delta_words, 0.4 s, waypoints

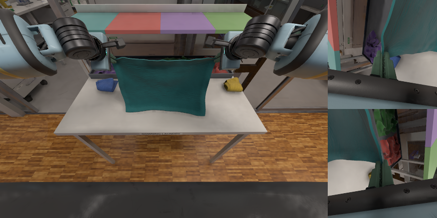R 224 253 468, 0 65 76, 0 -76 65, 2. L -214 256 468, 0 66 76, 0 76 -66, 3. Base. Head 0 52. Camera 1335, 0 78 62, 100 0 0

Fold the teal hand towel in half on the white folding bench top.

R up 40 away 50 tipaway 0 close 2 L up 40 away 50 tipaway 0 close 2 B501500500 E500500
